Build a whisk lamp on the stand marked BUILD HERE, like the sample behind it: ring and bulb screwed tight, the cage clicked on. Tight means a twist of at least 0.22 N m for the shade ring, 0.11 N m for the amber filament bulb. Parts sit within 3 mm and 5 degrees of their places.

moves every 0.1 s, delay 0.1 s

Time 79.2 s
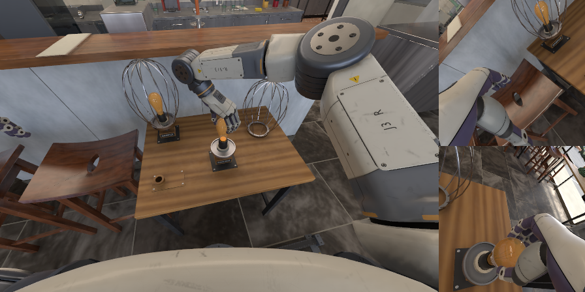C551 R503593350500600500590500457050t517513625i522578625m504579626r488573622l472575610e545527317 L374567298500600499503499400096t515512623i521394624m504394625r487393622l472396602e364582224 E499551

R502501496500554501500e514510504
R501500496500555501500t498522496i499492499m501494499e522505503
R501500496500554501500
R500500496500550501500
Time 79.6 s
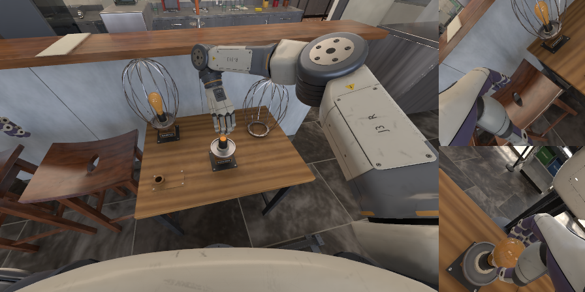C551 R503593350500600501534501406050t516512624i522577625m504578625r488573622l472575610e549531319 L374567298500600499503499400096t515512623i521394624m504394625r487393622l472396602e364582224 E499551

R500500497500546501500
R499500497500538501500
R499500498500529501500t502523497
R498500498500523501500
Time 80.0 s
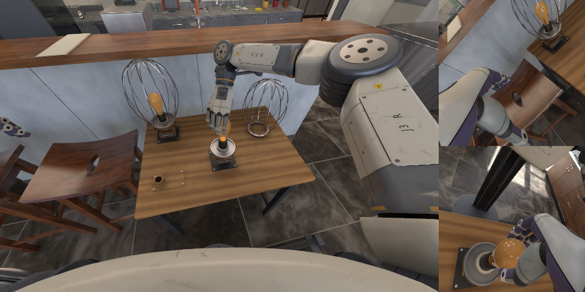C551 R503593349501600500471500404051t513512624i521577625m504579626r488573622l472575610e563531319 L374567298500600500503500400096t515512623i521394624m504394625r487393622l472396602e364582224 E499551

R499500498500521501500t504523496
R499500498501521501500
R499500498501522501500
R499500498501522501500
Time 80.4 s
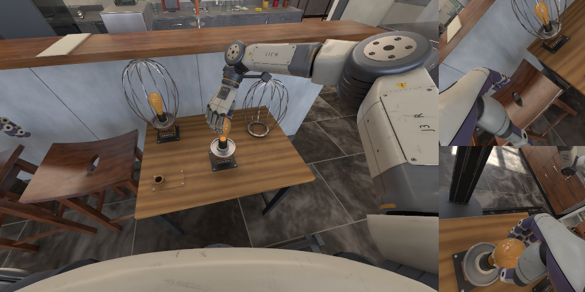C551 R503593349500600500439500420050t513512624i521577625m504579626r488573622l472575610e573529317 L374567298500600499503499400096t515512623i521394624m504394625r487393622l472396602e364582224 E499551

R499500498501522501500
R498500498501521500500
R498500498501521500500t505522497m500493498
R498500499501518501500
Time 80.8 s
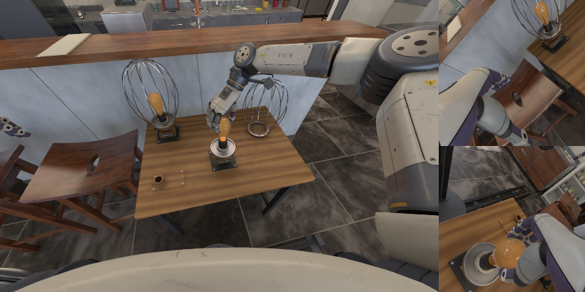C551 R503593349500600500421500439050t512513624i522577625m504579626r488573622l472575610e578528315 L374567298500600500503500400096t515512623i521394624m504394625r487393622l472396602e364582224 E499551

R499500499501513501500t507523497
R499500499501509501500
R499500499501507500500
R500500500500499500500t508522497
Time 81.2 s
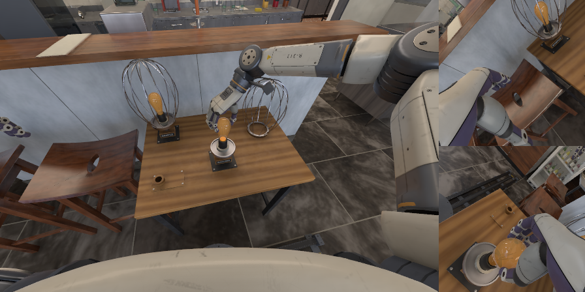C551 R503593349500600500410500457050t511513624i522577625m504579625r488573622l472575610e583525312 L374567298500600500503500400096t515512623i521394624m504394625r487393622l472396602e364582224 E499551

Rt510523497m500492499
R499500500
hold
hold
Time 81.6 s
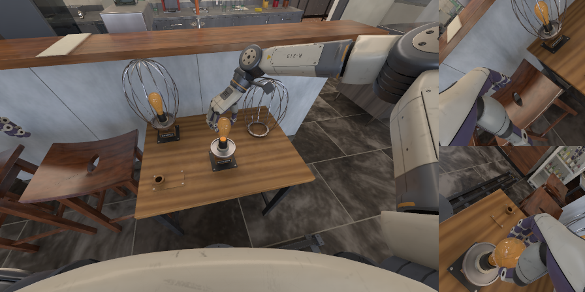C551 R503593349500600500411500455050t513513624i522578625m504580626r488573622l472575610e582526313 L374567298500600499503500400096t515512623i521394624m504394625r487393622l472396602e364582224 E499551

Rt507517498i499493499m500494499
R499498499501502500500t502506500i499498500m500498500
R499486499t500499500i500501500m500501500r500501500l500501500
R500473499500499500500t500497500i500503500m500503500r500504500l500504500
R501462501500490500500t500495500i500505500m500505500r500506500l500506500
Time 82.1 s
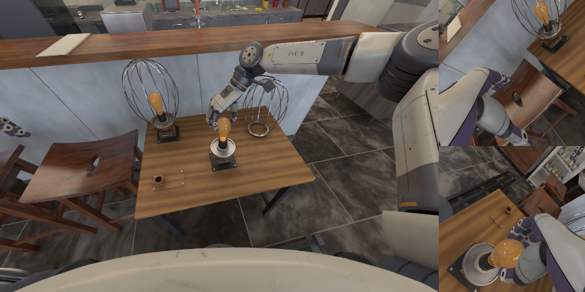C551 R503590349500600500410500456052t513512624i522579625m504580626r488574622l472575610e583525312 L374567298500600499503499400096t515512623i521394624m504394625r487393622l472396602e364582224 E499551

R503463502500480500500t501490500i500512500m500510500r500515500l501513500
R504476505500472500500i500510500r500514500l501511499
R506490507500466500500t502495500
R507498508500463500500t501499500i499502500r500504499l500504499
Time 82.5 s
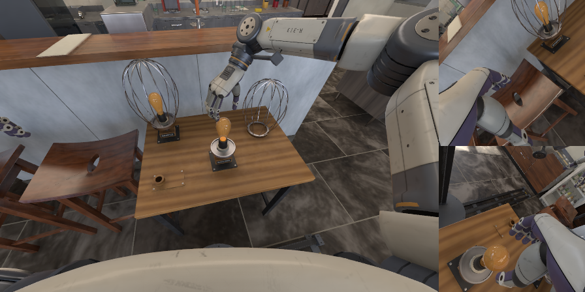C551 R504577350500600500428500431071t514503625i522590626m504590626r488589622l473588609e578522313 L374567298500600500503500400096t515512623i521394624m504394625r487393622l472396602e364582225 E499551

R508498509500462500500i499500500
R513495513500463499500
R518492519500470499500
R526490527500491499500
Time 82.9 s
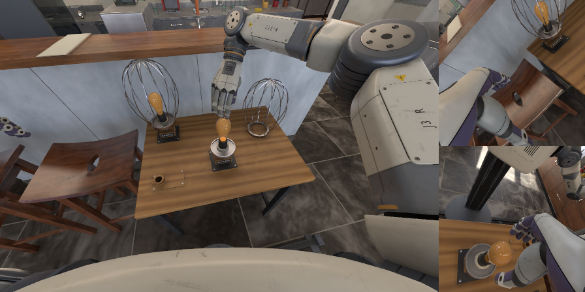C551 R509575356499600500475500403072t515503625i521590626m504591626r488591621l473591609e561527318 L374567298500600500503500400096t515512623i521394624m504394625r487393622l472396602e364582225 E499551

R530490531501514499500
R531491530501530500500
R528491527501536500500
R525491524500538500500
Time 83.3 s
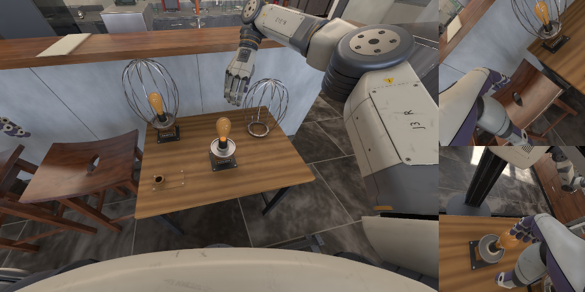C551 R521571367500600500446500416072t515503625i521590626m504591626r488591621l473591609e564528318 L374567298500600500503500400096t515512623i521394624m504394625r487393622l472396602e364582224 E499551

R522490524500539500500
R522490524500539500500e527491492
R522489524501538500500
R523490523501538500500
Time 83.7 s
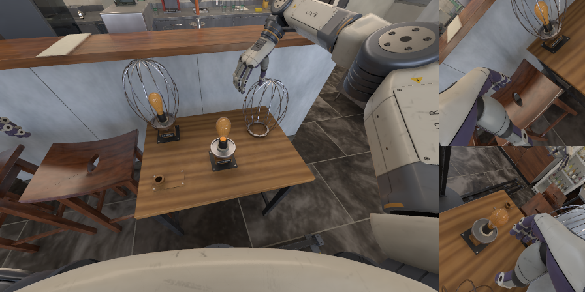C551 R530567377500600500410500456072t515503625i521590626m504591626r488591621l473591609e574526315 L374567298500600500503500400096t515512623i521394624m504394625r487393622l472396602e364582224 E499551

R522491523501537500500
R523490523501537500500
R522489524501537500500
R522489524500538500500
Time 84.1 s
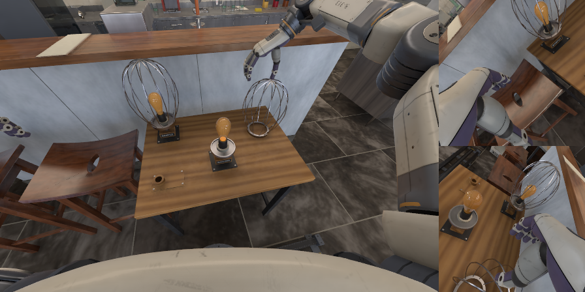C551 R538563385500600500400500501072t515503625i521590626m504591626r488591621l473591609e582523312 L374567298500600500503500400096t515512623i521394624m504394625r487393622l472396602e364582224 E499551

R522490524500538500500
R522490524501538500500
R523491524501538500500
R521500521501534500500
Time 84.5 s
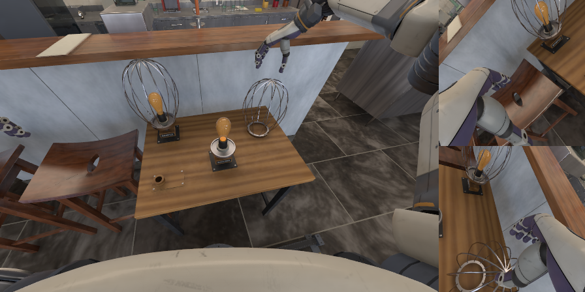C551 R547559395500600500414500552072t515503625i521590626m504591626r488591621l473591609e588518308 L374567298500600500503500400096t515512623i521394624m504394625r487393622l472396602e364582225 E499551

R519509518501530500500
R511519512500519499500
R505523507500510499500
R500518503
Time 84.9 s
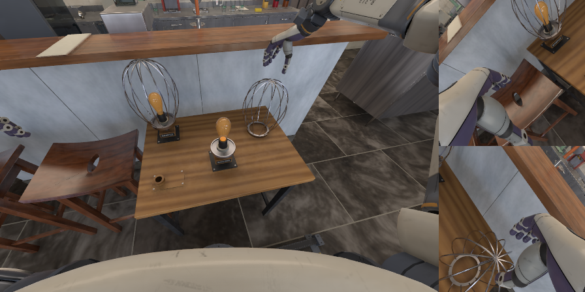C551 R553565402501600500439500579072t515503625i521590626m504591626r488591621l473591609e590516306 L374567298500600500503500400096t515512623i521394624m504394625r487393622l472396602e364582225 E499551

hold
hold
hold
Ri500501500m500499499
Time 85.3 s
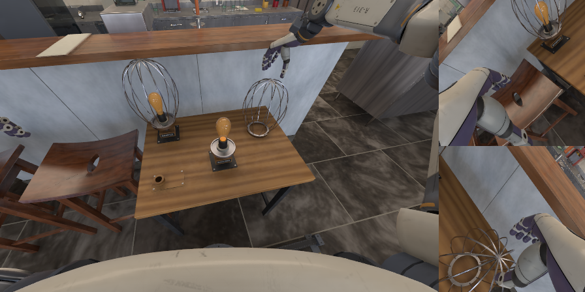C551 R553567402501600500439500579072t515503625i521590626m504591626r488591621l473591609e590516306 L374567298500600500503500400096t515512623i521394624m504394625r487393622l472396602e364582225 E499551

R500500500t500497500i498505500m500485496r500493499l499500500
Rt500491500i496510500m501465481r500469490l502482502
Rt500487499i495513499m501459463r502452467l506456490
Rt500488498i496510498m502469455r503459450l507449464
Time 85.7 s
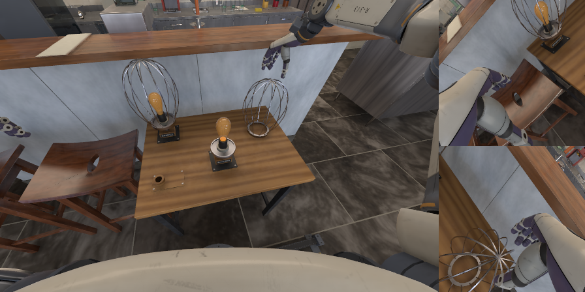C551 R553567402501600500439500579070t515497625i518598626m505565615r487571617l474580611e591516306 L374567298500600500503500400096t515512623i521394624m504394625r487393622l472396602e364582225 E499551

Rr502479459l504468451
Rm501496485r501496479
Rm500499495l499503485
Rm500500498r500500498l500501497
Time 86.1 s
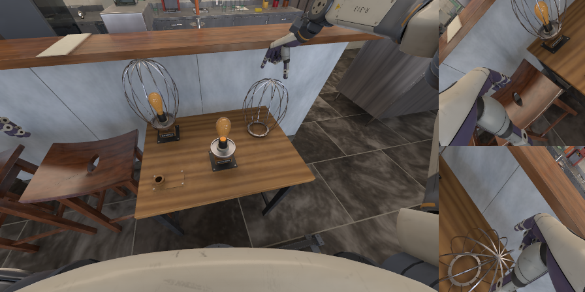C551 R553567402501600500439500579072t515488623i515606624m506543575r490540570l479538562e591516306 L374567298500600500503500400096t515512623i521394624m504394625r487393622l472396602e364582225 E499551

Rr500500498l500500498
Rr500501497
Rr500500498
Rr500500498l500500499
Rr500500499
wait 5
R501509499
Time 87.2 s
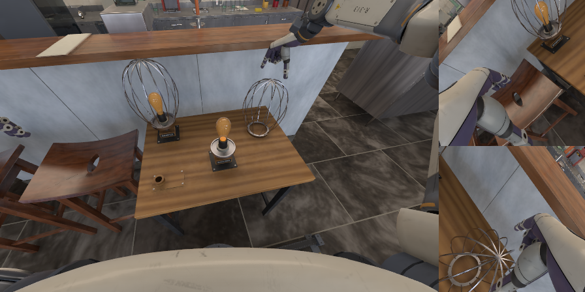C551 R553567402501600500439500579072t515488623i515606624m506544574r490540566l478539560e591516306 L374567298500600500503500400096t515512623i521394624m504394625r487393622l472396602e364582225 E499551

R502518498
R503526498e506506499
R503527499e505506500
R501524499
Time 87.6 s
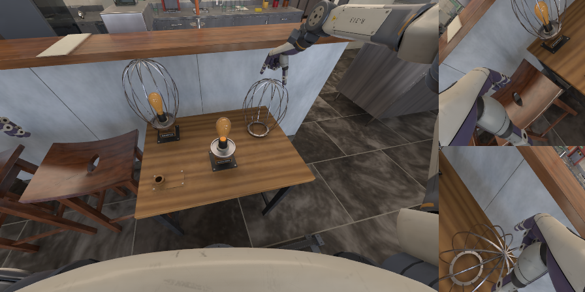C551 R554574401501600500439500579072t515488623i515606624m506544574r490540566l478539560e592518306 L374567298500600500503500400096t515512623i521394624m504394625r487393622l472396602e364582225 E499551

R500518499
R500511500
R500504500
hold
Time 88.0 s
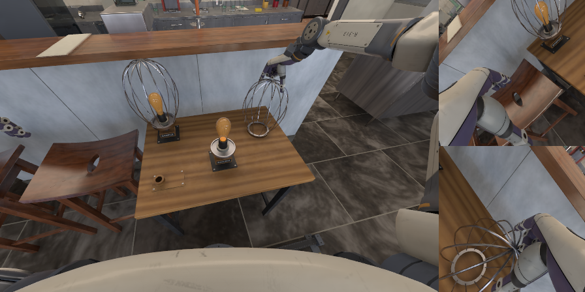C551 R554581401501600500439500579072t515488623i515606624m506544574r490540566l478539560e593520306 L374567298500600500503500400096t515512623i521394624m504394625r487393622l472396602e364582224 E499551

hold
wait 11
R500501500t501517502i500490502
R499501500500499500500t501518502i500489502
Rt500516501i500488501
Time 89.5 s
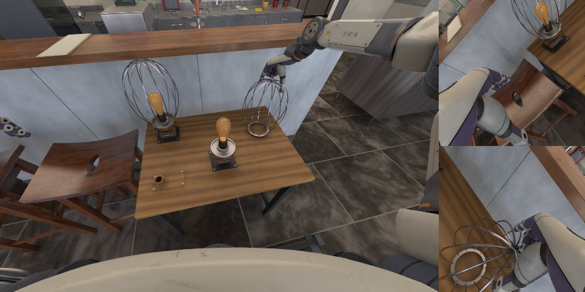C551 R554581401501600500439500579056t515500625i515597626m506544574r490540566l478539560e593520306 L374567298500600500503500400096t515512623i521394624m504394625r487393622l472396602e364582225 E499551

Rt500511500i500489500
Rt500512500i500489500
Rt500514500i500489500
Rt500512500i500489500
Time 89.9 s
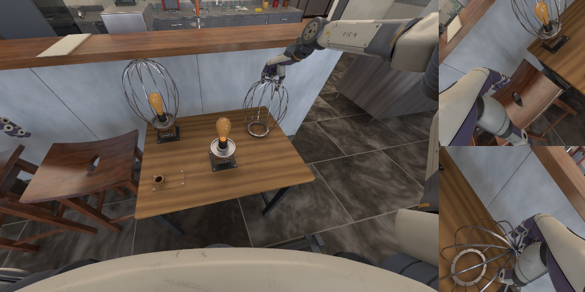C551 R554581401501600500438500579037t515512625i515586626m506544574r490540566l478539560e593521306 L374567298500600500503500400096t515512623i521394624m504394625r487393622l472396602e364582225 E499551

Rt500510500i500489500
Rt500508500i500488500
Rt500509500i500487500
Rt500510500i500486500
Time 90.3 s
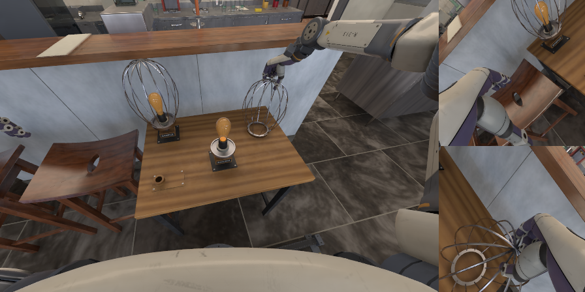C551 R554581401501600500438500579022t515521625i515573626m506543574r490540566l478539560e593520306 L374567298500600500503500400096t515512623i521394624m504394625r487393622l472396602e364582225 E499551

R500501500t500512499i500492499
Rt501508499i501490499
R500495500t501509499i501490499
R499485501t501509499
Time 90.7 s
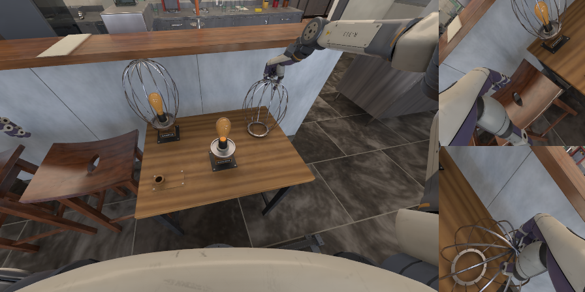C551 R554581401501600500438500579020t514522625i515570626m506543574r490540566l478539560e593520306 L374567298500600500503500400096t515512623i521394624m504394625r487393622l472396602e364582225 E499551

R498473500
R496463497501499500500
R491457490501497500500
R485453484500495500500t500510499
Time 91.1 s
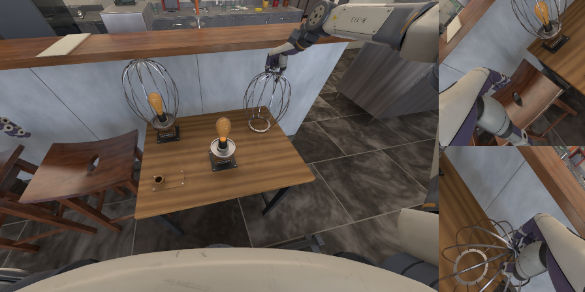C551 R552568399501600501437500578019t515522626i515569627m506543574r490540566l478539560e592515304 L374567298500600499503499400096t515512623i521394624m504394625r487393622l472396602e364582224 E499551

R481451479499494500500t501510498i502487497
R479451477500494500500t502518495i503479494m500500497r500500498l501501498
R479451477500494500500t502525493i504473491r500500497
R479451478500493500500t503525493i504474492m500500497l501501497
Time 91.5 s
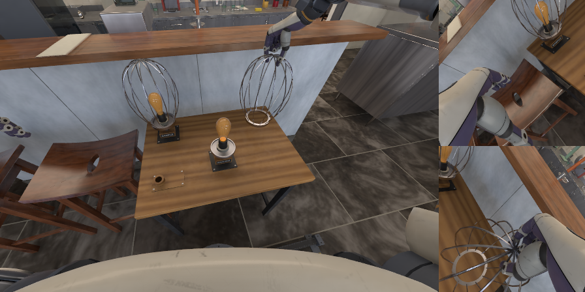C551 R544549391501600501431500572013t515525624i516564625m506544572r490540565l479539558e591506299 L374567298500600499503499400096t515512623i521394624m504394625r487393622l472396602e364582224 E499551

R478450479500493500500m500500497r500500497
R477450479500493500500t502523494i503479493m500500497r500500497l500500498
R474452477499493500500m500500497r500500497l500500498
R472456474499493500500
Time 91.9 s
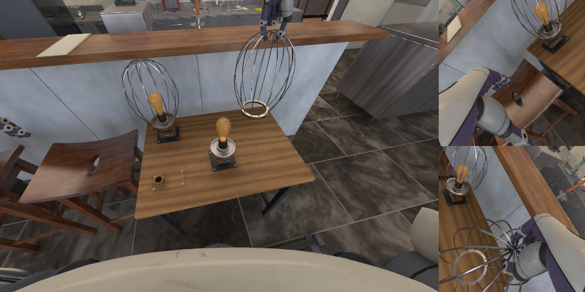C551 R535529382501600501424500565012t514526624i517561625m506544568r490540561l479540556e586499296 L374567298500600499503499400096t515512623i521394624m504394625r487393622l472396602e364582224 E499551

R470462471500493501500m500500497r500500497l500501498
R468466469500493501500e489482487
R466472466500493500500m500500497r500501497l500501498
R463478464500493500500
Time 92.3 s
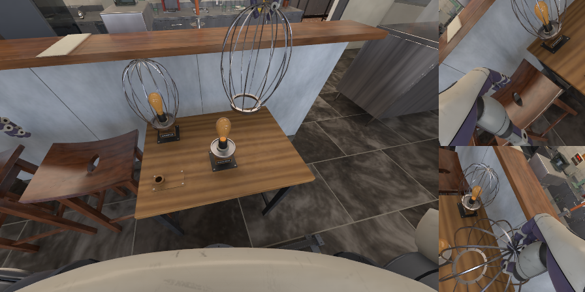C551 R524517372500600501419500558012t514526624i516561625m506544566r490540559l478541554e583493292 L374567298500600499503499400096t515512623i521394624m504394625r487393622l472396602e364582224 E499551

R463484464500493500500m500501498l500501498
R466488467499494500500m500501498r500501499l500501498
R472491471499495500500
R476494476500496500500
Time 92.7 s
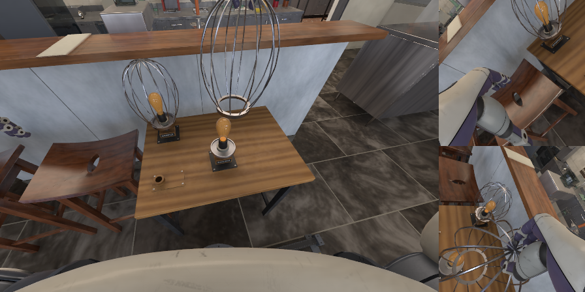C551 R508511356501600500413501550012t514526624i516561625m506545563r490541557l478542551e580486287 L374567298500600499503499400096t515512623i521394624m504394625r487393622l472396602e364582224 E499551

R481496481500497501500r499501499
R485499485500497500500
R491499490
hold
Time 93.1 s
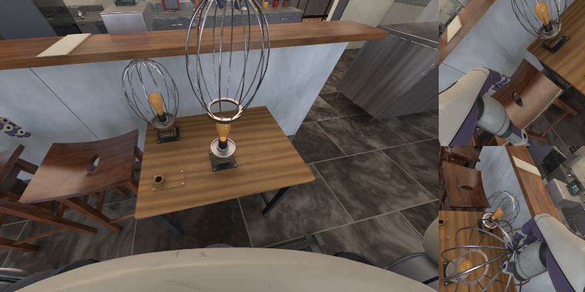C551 R502510350501600501411500546012t514526624i516561625m506545563r490542556l478542551e579485285 L374567298500600499503500400096t515512623i521394624m504394625r487393622l472396602e364582224 E499551

hold
R500499500
hold
R500501500
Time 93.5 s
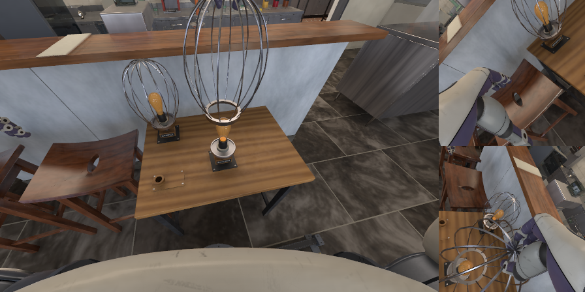C551 R502510350501600501411500546012t514526624i516561625m506545563r490542556l478542551e578485285 L374567298500600500503500400096t515512623i521394624m504394625r487393622l472396602e364582224 E499551

R500510499
R501523499
R502537500
R502547500
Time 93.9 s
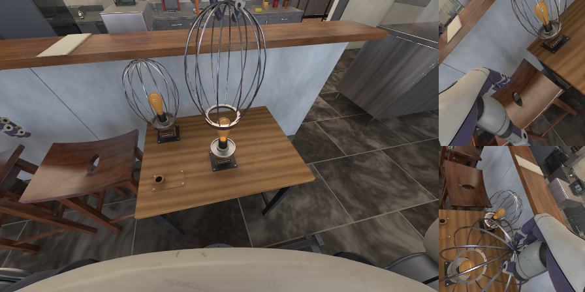C551 R502519350501600501411500546012t514526624i516561625m506545563r490542556l478542551e582486285 L374567298500600500503500400096t515512623i521394624m504394625r487393622l472396602e364582225 E499551

R502553499
R502555498
R502550498e509508504
R501541499e505507504
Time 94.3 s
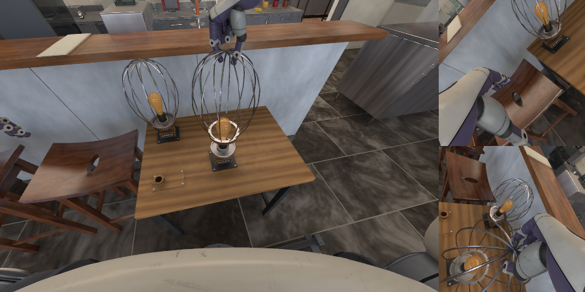C551 R503539349501600500411501546012t514526624i516561625m506545563r490542556l478542551e586490287 L374567298500600499503499400096t515512623i521394624m504394625r487393622l472396602e364582224 E499551

R500531499e503506504
R500524499e503505504
R501512499e502502502
R501503499e501500500
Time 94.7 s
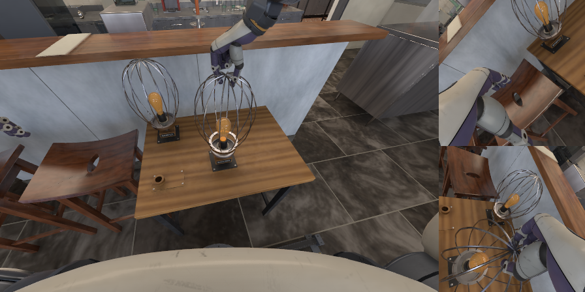C551 R503551349501600501411500546012t514526624i516561625m506545563r490542556l478542551e588492289 L374567298500600500503500400096t515512623i521394624m504394625r487393622l472396602e364582224 E499551

R500499499e500500499
hold
hold
hold
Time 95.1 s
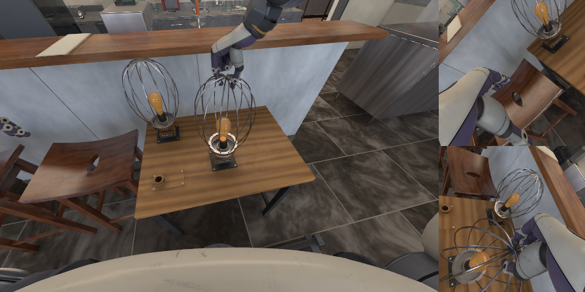C551 R503552349501600501411500546012t514526624i516561625m506545563r490542556l478542551e588492289 L374566298500600499503500400096t515512623i521394624m504394625r487393622l472396602e364582224 E499551

hold
R500500499
R500503499
R500504499
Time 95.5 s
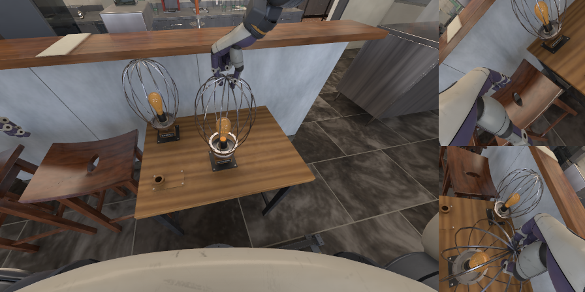C551 R503552349501600501411500546012t514526624i516561625m506545563r490542556l478542551e588492289 L374566298500600500503500400096t515512623i521394624m504394625r487393622l472396602e364582224 E499551

R500504500
R500502500
R501502500
R501502500
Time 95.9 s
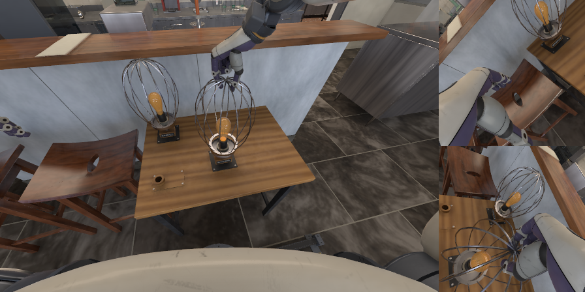C551 R503554349501600501411500546012t514526624i516561625m506545563r490542556l478542551e588493289 L374566298500600499503500400096t515512623i521394624m504394625r487393622l472396602e364582224 E499551

R500503500
R499503500
R498504501
R498505501499500499500
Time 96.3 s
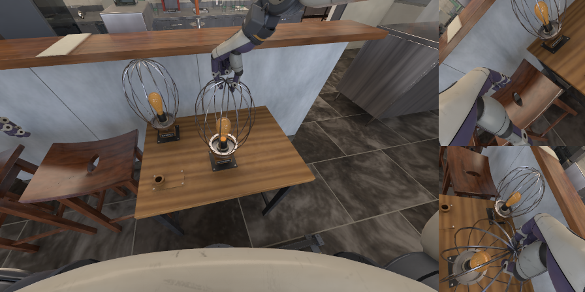C551 R503555350501600501411500546011t514526624i516561625m506545563r490542556l478542551e588493290 L374566298500600500503500400096t515512623i521394624m504394625r487393622l472396602e364582225 E499551

R498506501
R499507500
R500508500
R500499500
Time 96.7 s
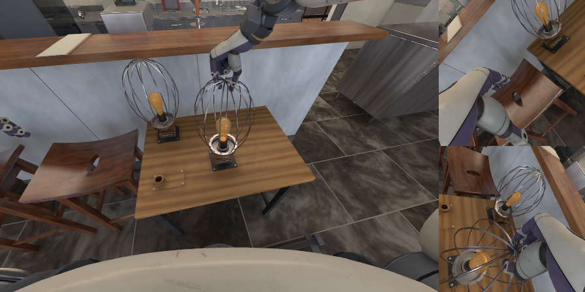C551 R502555350501600500411501546011t513527624i516561625m506545563r490542556l478542551e587493291 L374567298500600500503500400096t515512623i521394624m504394625r487393622l472396602e364582225 E499551

hold
hold
hold
hold
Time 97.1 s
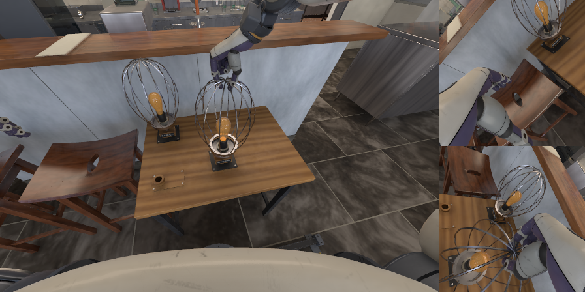C551 R502555350502600500411502546006t514530624i517558624m506545563r490542556l478542551e586493290 L374566298500600499503499400096t515512623i521394624m504394625r487393622l472396602e364582224 E499551

hold
R500499499
R500497499
R500495499
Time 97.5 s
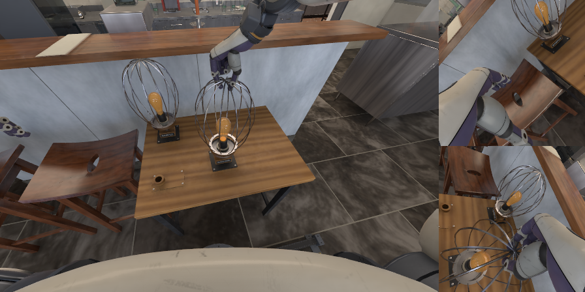C551 R502554350502600500411502546007t514529624i517558624m506545563r490542556l478542551e586493290 L374566298500600500503500400096t515512623i521394624m504394625r487393622l472396602e364582224 E499551

R500493500
R500491500
R500491500
hold
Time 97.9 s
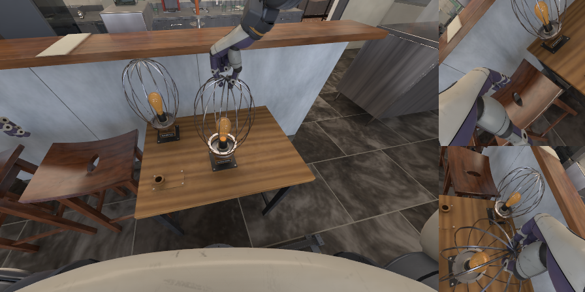C551 R502552350502600500411501546007t514529624i517559624m506545563r490542556l478542551e587492290 L374566298500600500503500400096t515512623i521394624m504394625r487393622l472396602e364582224 E499551

hold
hold
hold
R501500498
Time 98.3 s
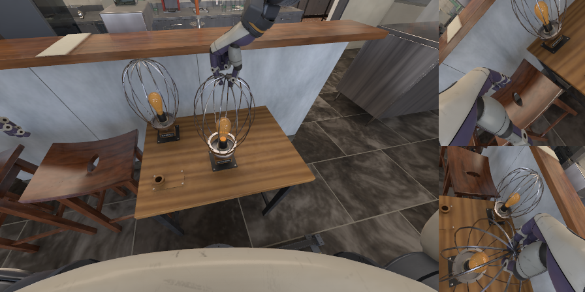C551 R502552350502600500411501546008t514529624i517559624m506545563r490542556l478542551e587492289 L374566298500600500503500400096t515512623i521394624m504394625r487393622l472396602e364582224 E499551

R502500497
R503501496
R503501496
R501502498
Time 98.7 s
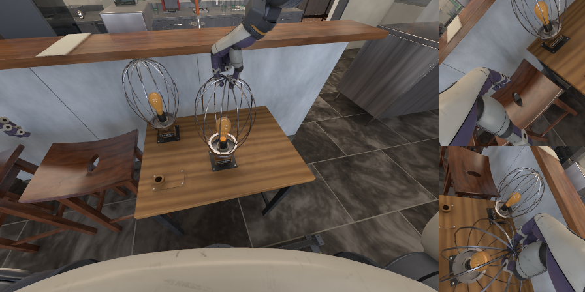C551 R503552349502600500411501546008t514529624i517559624m506545563r490542556l478542551e587492289 L374566298500600500503500400096t515512623i521394624m504394625r487393622l472396602e364582224 E499551

R500502500
R499503500
R500503500
R500503500
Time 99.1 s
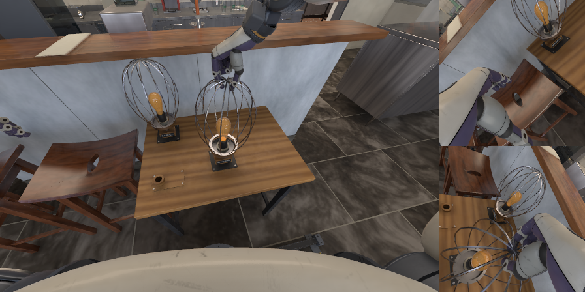C551 R503554349502600500411501546008t514529624i517559624m506545563r490542556l478542551e588492289 L374566298500600499503499400096t515512623i521394624m504394625r487393622l472396602e364582224 E499551

R500502500
R498502500499500499500
R497501501
R496501502499500499500
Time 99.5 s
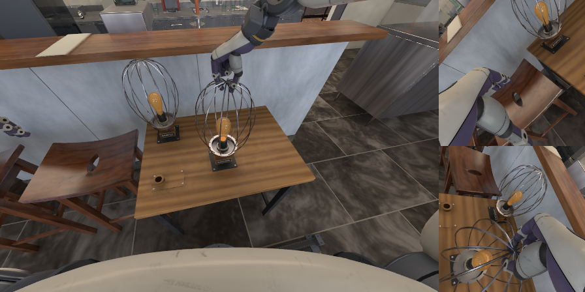C551 R503556349502600499411503546008t514529624i517559624m506545563r490542556l478542551e587493290 L374566298500600500503500400096t515512623i521394624m504394625r487393622l472396602e364582224 E499551

R497501503499500499500
R498502502
R499502500
R500501499
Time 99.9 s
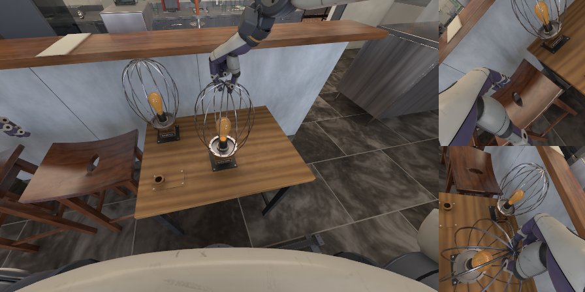C551 R502557350503600498411504546008t514529624i517559624m506545563r490542556l478542551e585493291 L374566298500600499503499400096t515512623i521394624m504394625r487393622l472396602e364582224 E499551

R500501499
R500502499
R500503499
R500504500
